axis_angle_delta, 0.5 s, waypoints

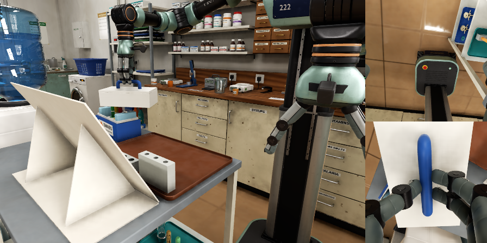R 420 -558 1102, 0 0 -100, 89 46 0, 8, tips 0 -13 145, 12 13 146, -12 12 146. L 618 130 1038, 0 0 -100, 0 -100 0, 126, tips 0 75 145, 12 -74 147, -12 -74 147. Base. Camera 1034 164 1201, -77 -57 -28, -60 80 0

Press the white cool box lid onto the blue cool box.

right position: -0.4 -8.1 0.5; rotation: -0.01 0.00 -1.00 35.3; gripper: 0.0; thumb: 0.0 2.0 -1.0; index: 0.0 -1.6 -0.7; middle: 0.0 -1.7 -0.8
left position: 0.0 0.0 0.0
base: 0.0 0.0 0.0
